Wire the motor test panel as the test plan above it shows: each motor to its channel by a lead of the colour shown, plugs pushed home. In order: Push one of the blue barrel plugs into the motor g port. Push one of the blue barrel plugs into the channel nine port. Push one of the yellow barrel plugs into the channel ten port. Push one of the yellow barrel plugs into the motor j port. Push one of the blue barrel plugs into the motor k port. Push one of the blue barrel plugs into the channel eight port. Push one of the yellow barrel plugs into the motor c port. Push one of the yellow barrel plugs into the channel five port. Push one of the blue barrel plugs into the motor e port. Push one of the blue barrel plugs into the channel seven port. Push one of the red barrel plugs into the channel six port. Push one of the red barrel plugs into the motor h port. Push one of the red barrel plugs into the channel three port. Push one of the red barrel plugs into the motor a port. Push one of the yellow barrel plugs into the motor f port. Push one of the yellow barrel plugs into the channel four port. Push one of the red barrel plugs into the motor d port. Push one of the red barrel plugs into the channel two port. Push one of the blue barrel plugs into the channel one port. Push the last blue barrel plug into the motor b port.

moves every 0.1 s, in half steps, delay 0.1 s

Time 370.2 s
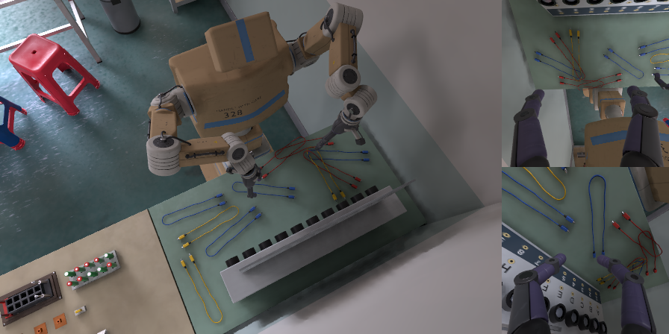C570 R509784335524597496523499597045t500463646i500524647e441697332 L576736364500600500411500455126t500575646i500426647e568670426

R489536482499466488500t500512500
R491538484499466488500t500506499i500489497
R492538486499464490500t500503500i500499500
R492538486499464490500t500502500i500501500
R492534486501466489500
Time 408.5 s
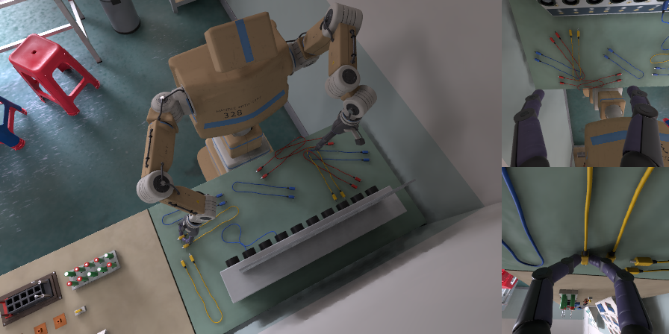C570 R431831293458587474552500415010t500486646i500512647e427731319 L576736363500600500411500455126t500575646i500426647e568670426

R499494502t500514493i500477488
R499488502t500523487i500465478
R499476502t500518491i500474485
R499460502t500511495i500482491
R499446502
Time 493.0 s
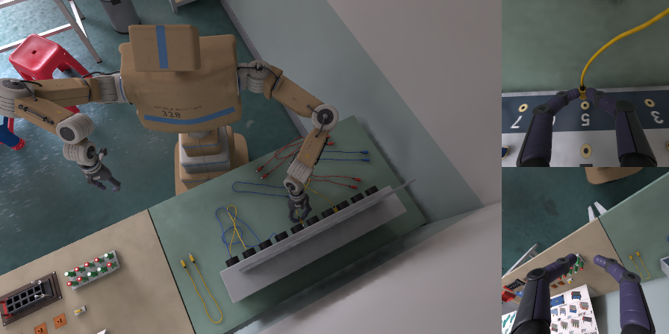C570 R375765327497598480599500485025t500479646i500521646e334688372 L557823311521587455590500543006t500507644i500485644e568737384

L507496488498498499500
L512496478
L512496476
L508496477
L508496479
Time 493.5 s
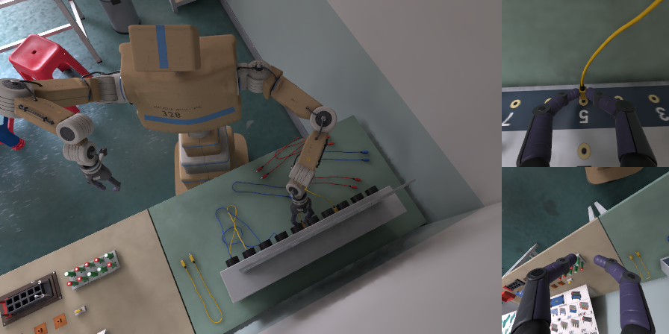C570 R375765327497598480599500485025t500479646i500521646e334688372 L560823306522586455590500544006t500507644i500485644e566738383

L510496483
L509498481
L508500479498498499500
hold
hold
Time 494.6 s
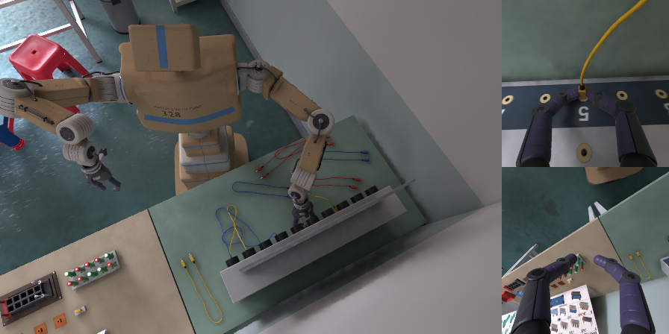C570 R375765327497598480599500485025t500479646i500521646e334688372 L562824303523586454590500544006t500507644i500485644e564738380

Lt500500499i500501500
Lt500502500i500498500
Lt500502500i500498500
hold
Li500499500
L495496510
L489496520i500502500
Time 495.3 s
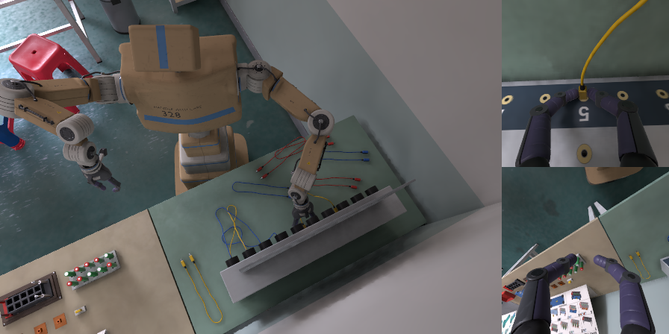C570 R375765327497598480599500485025t500479646i500521646e334688372 L562824302523586454590500545011t500511644i500483644e564738380

L486496525i500504500e506496507
L486496525e503492503
L489498520
Lt500506501i500500501
L497496505t500508501i500497501
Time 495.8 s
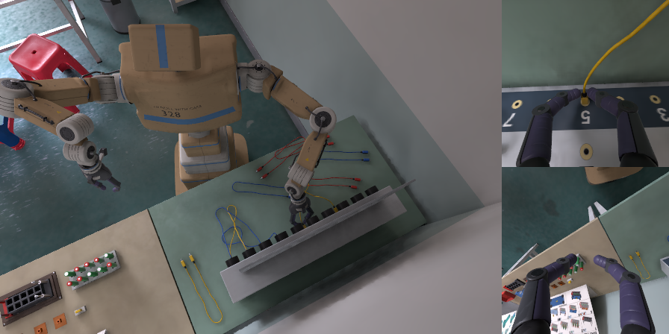C570 R375765327497598480599500485025t500479646i500521646e334688372 L559824307523586454590500545008t500511644i500486644e566737382

L499496502i500496502
Lt500504501i500496502
Lt500497501i500501502
Lt500497501i500503501
Lt500496500i500504500
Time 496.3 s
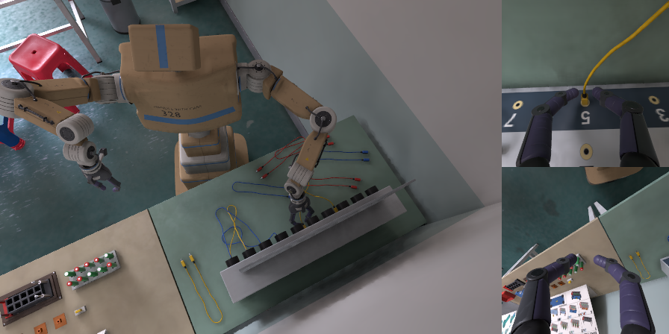C570 R375765327497598480599500485025t500479646i500521646e334688372 L559824308523586454590500545020t500518646i500482646e566737382

Lt500495500i500505500
Lt500495500i500505500
Lt500495500i500505500
Lt500495500i500505500
Lt500495500i500503500
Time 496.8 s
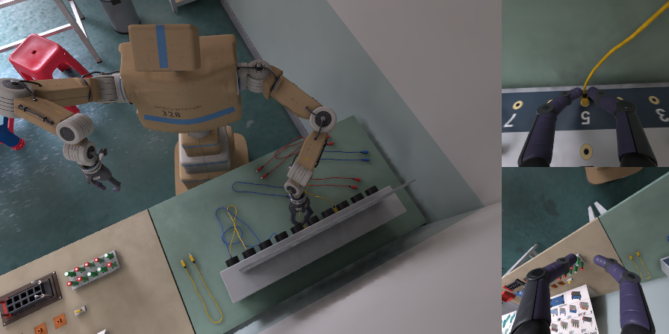C570 R375765327497598480599500485025t500479646i500521646e334688372 L559824308523586454590500545006t500511646i500488647e566737382

Lt500499500i500502499
Lt500489495i500518492
Lt500478488i500533481
Lt500472482i500541471
Li500540472
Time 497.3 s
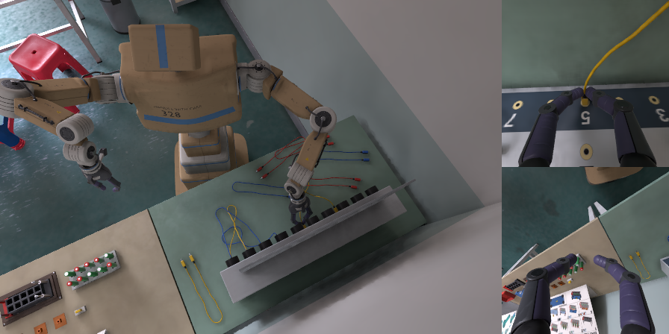C570 R375765327497598480599500485025t500479646i500521646e334688372 L559824308523586454590500545000t500507646i500491647e566737382

hold
L500496500t500476485i500536476
L503494497t500482490i500529483
L504494493t500487493i500522489
L507496488t500484492i500526486
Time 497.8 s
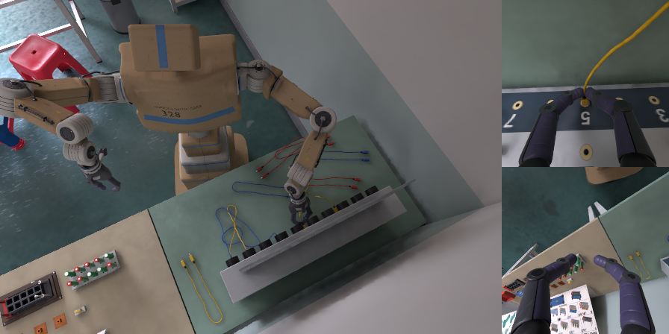C570 R375765327497598480599500485025t500479646i500521646e334688372 L559824308523586455590500544000t500506645i500491646e566737382

L506496486t500481490i500530483
L506494486t500478487i500533479
L504494491t500475485i500536476
L501494498t500473483i500539472
L500494500i500539473
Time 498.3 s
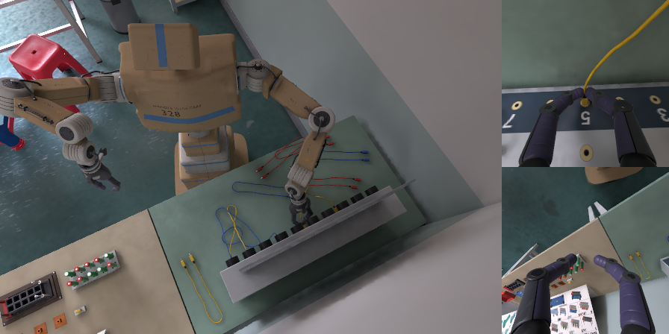C570 R375765327497598480599500485025t500479646i500521646e334688372 L559824307523586455590499544000t500507645i500491646e566737382

hold
hold
Lt500474484
Lt500483489i500529482
Lt500500497i500507495
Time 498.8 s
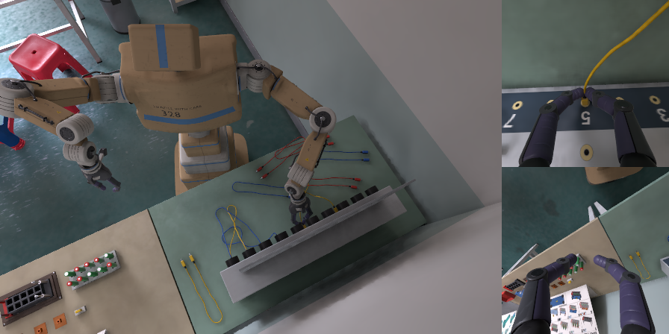C570 R375765327497598480599500485025t500479646i500521646e334688372 L559824307523586455590500544000t500507645i500491646e566737382

Lt500513501i500490500
Lt500514501i500487501
Lt500514502i500485502
Lt500505501i500492501
Li500498500
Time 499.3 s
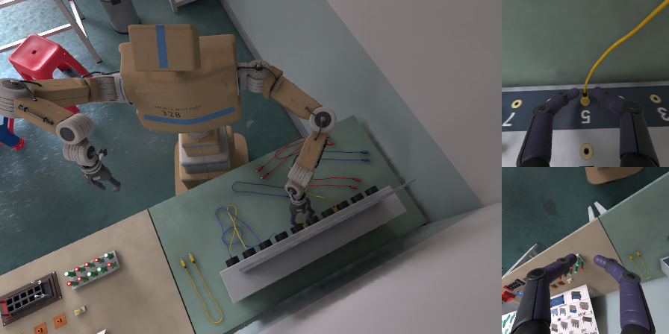C570 R375765327497598480599500485025t500479646i500521646e334688372 L559824307523586454590500544023t500521646i500481646e566737382

hold
hold
L497494505i500501500
L494480514
L487460529
L483432540
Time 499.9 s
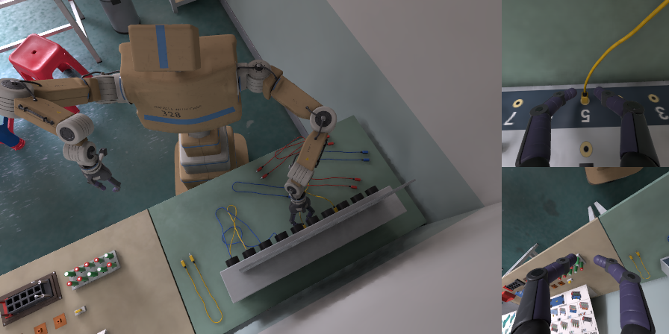C570 R375765327497598480599500485025t500479646i500521646e334688372 L559822308523586454590500545026t500522646i500479647e567737383

L478412546
L475410551502496501500
L474416555502492501500e498446509
L477436557502480499500e486438496
L482458553502470499500e472438481
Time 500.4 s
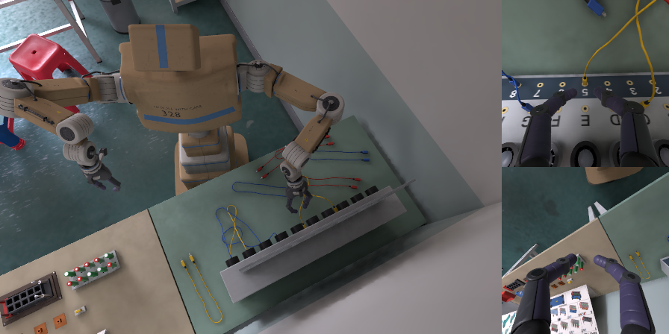C570 R375765327497598480599500485025t500479646i500521646e334688372 L553802320523586454589501546026t500522646i500479647e570726389

L488482545502464499500e463446471
L493494540502462499500e460454468
L497496524502476499500e471472477
L499496511502490499500
L499498504
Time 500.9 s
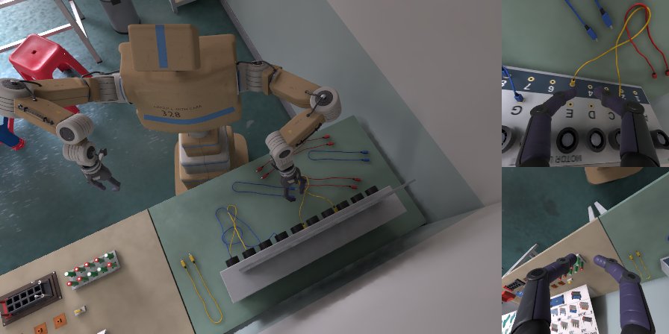C570 R375765327497598480599500485025t500479646i500521646e334688372 L550797330535586463573501569026t500522646i500479647e563714384

hold
L499498504500498500500t500494500i500505500
L496504516500486500500e482484487
L494510529500470500500t500494500i500505500e461472472
L496512537500462500500t500494500i500505500e456474469
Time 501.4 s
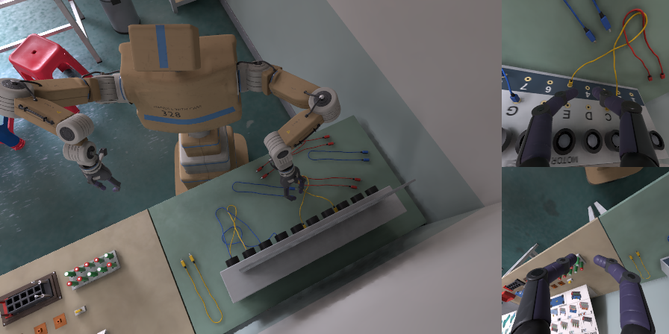C570 R375765327497598480599500485025t500479646i500521646e334688372 L550798332537586465569500572018t500517646i500482647e561712383

L497516538500462500500t500494500i500505500e456478471
L496520537500462500500t500494500i500505500e456488469
L496522537500462500500t500494500i500505500e462502469
L494528537501462502500t500494500i500505500
L494536535501464502500i500505500
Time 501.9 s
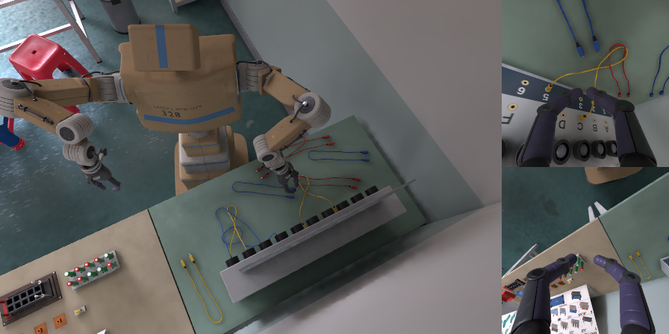C570 R375765327497598480599500485025t500479646i500521646e334688372 L549803342546586479540501592003t500509646i500489647e550708375

L497552532502468499500i500505500
L499564525502474499500t500495497i500507497
L498562515500484500500t500487493i500519490
L500548506t500479488i500530482
L499526504t500473482i500539472
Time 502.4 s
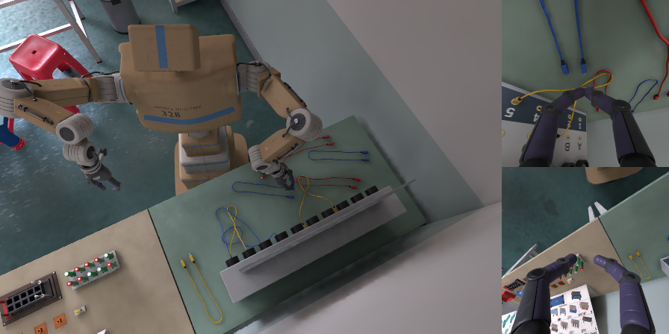C570 R375765327497598480599500485025t500479646i500521646e334688372 L548817348550586492515500599000t500505646i500493647e545718367

L499506502
hold
L501498502
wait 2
L501498502
L502498501
hold
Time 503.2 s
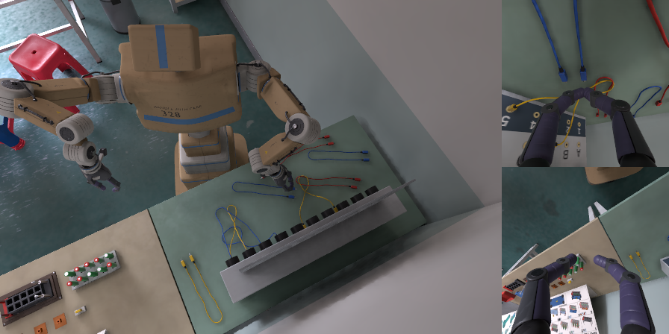C570 R375765327497598480599500485025t500479646i500521646e334688372 L548821349550586492515500599000t500503645i500493646e545721366

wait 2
Lt500478485i500534476
Lt500493494i500517489
Lt500511500i500495499
Lt500517501i500486501
hold
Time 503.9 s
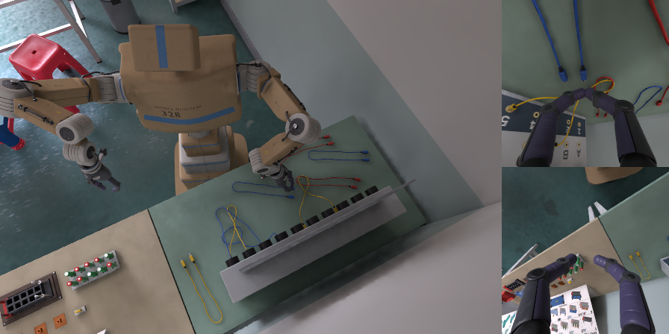C570 R375765327497598480599500485025t500479646i500521646e334688372 L548821349550586492515500599000t500509644i500493645e545721366

hold
hold
hold
L501508502
L501528502501498502500
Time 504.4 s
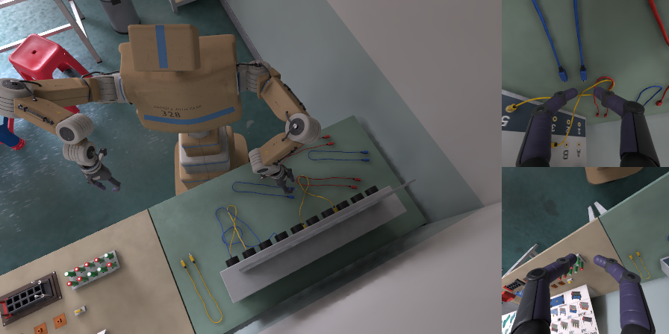C570 R375765327497598480599500485025t500479646i500521646e334688372 L548821348550586492515500599024t500521646i500480647e545721366

L502542501501496502500
L503544503500496500500e486532487
L499532504
L499512502498498501500
hold
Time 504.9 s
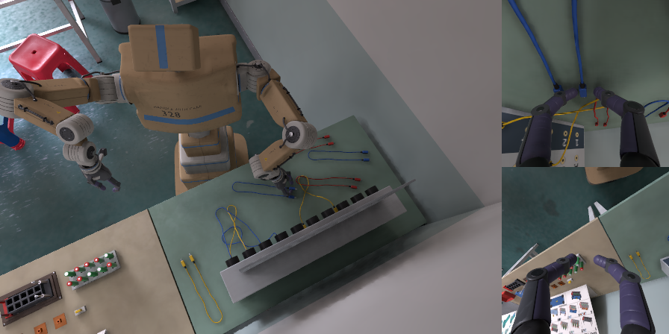C570 R375765327497598480599500485025t500479646i500521646e334688372 L549831349550586494512500599024t500521646i500480647e543728364

Li500499500
hold
Lt500495500i500505500
hold
hold
Lt500495500i500506500
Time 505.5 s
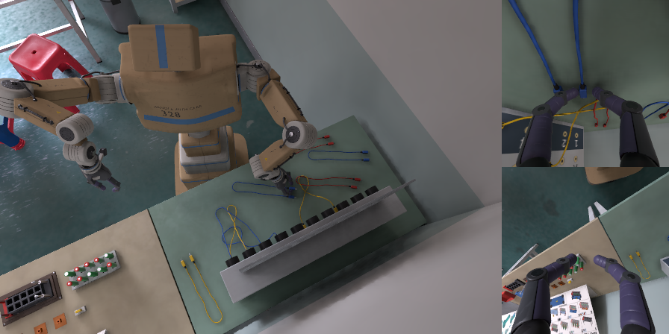C570 R375765327497598480599500485025t500479646i500521646e334688372 L549831349550587494512500599018t500517646i500483647e544729364

Lt500495500i500506500
L500498500
L500496500t500499500i500502499
Lt500490495i500516492
Lt500480489i500529483
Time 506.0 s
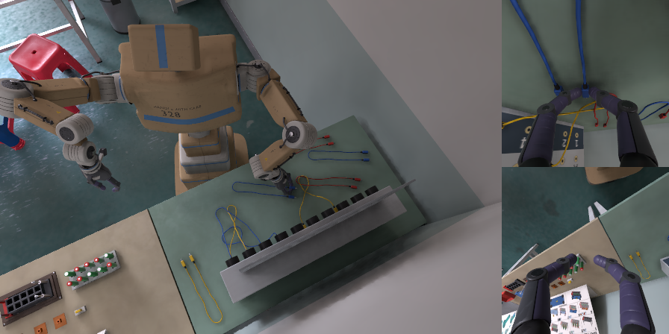C570 R375765327497598480599500485025t500479646i500521646e334688372 L549831348549587494512500599009t500513646i500487647e544728364

L501496502t500483491i500525486
L501488502t500489495i500518492
L501474502
L501458502
L502444501
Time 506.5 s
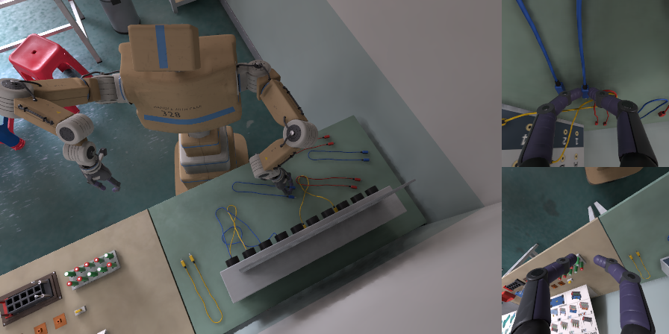C570 R375765327497598480599500485025t500479646i500521646e334688372 L549829348549587494512500599006t500512645i500489646e544727365

L503444503
L501456502t500487494i500520490
L501472502t500488495i500519491
L499486502
Lt500489495
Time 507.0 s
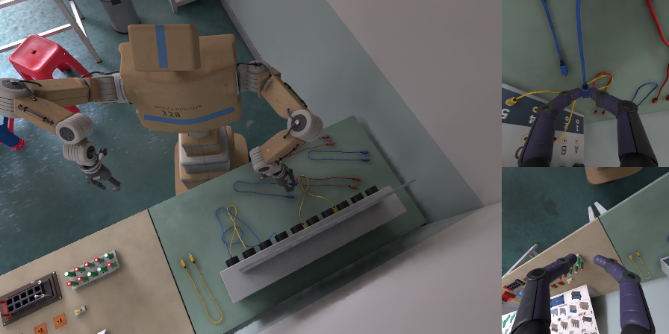C570 R375765327497598480599500485025t500479646i500521646e334688372 L549817348549587494512501599006t500512645i500489646e547718368

L501498502i500518492
hold
Lt500481491i500519487
Lt500480490i500520487
hold
Lt500483491i500522487
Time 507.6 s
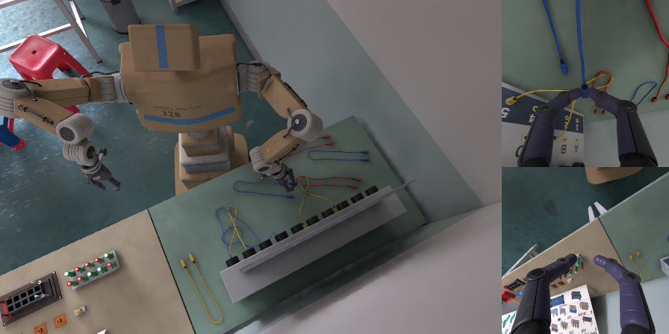C570 R375765327497598480599500485025t500479646i500521646e334688372 L549817348549587494512500599006t500510645i500487645e547718368

Lt500484492i500523487
hold
hold
hold
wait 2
L501474502
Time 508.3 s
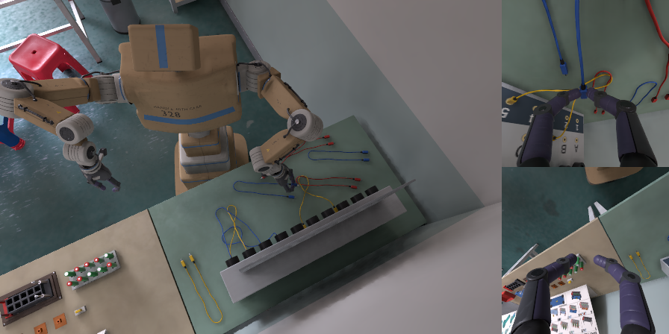C570 R375765327497598480599500485025t500479646i500521646e334688372 L549817348550587494512500599006t500509644i500486644e546718368

L500448500500502500500
L498430494500510500500e502444522
L498426486500518500500e493430527
L500442477500528500500e500446527
L504462470502534499500e511470524
